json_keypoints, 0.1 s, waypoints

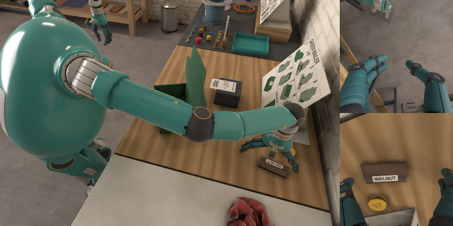R 503 -614 22, 0 0 -100, -43 90 0, 126, tips 0 -95 132, 12 95 133, -12 94 134. L 293 341 144, 0 0 -100, -33 94 0, 40, tips 0 29 146, 12 -28 147, -12 -28 146. Base. Camera -82 -819 742, 41 59 -70, 82 -57 1
{"right": {"points": [503.4, -614.6, 142.5, 534.7, -680.2, 22.2, 472.0, -548.2, 22.7], "thumb": [0.0, -95.4, 131.7], "index": [11.5, 94.6, 133.4], "middle": [-11.5, 94.3, 133.6]}, "left": {"points": [293.2, 340.8, 264.1, 283.0, 369.4, 144.2, 302.6, 312.8, 144.0], "thumb": [0.0, 29.3, 145.6], "index": [11.5, -27.8, 146.8], "middle": [-11.5, -27.7, 146.4]}, "base": [0.0, 0.0, 0.000]}

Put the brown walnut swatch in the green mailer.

{"right": {"points": [513.3, -635.6, 151.4, 543.8, -701.7, 31.2, 482.3, -569.1, 31.6], "thumb": [0.0, -78.5, 143.6], "index": [11.5, 78.8, 144.2], "middle": [-11.5, 78.6, 144.3]}, "left": {"points": [293.7, 340.5, 264.4, 282.9, 369.4, 144.6, 303.0, 312.2, 144.3], "thumb": [0.0, 29.5, 145.9], "index": [11.5, -28.2, 146.9], "middle": [-11.5, -27.7, 146.5]}, "base": [0.0, 0.0, 0.001]}
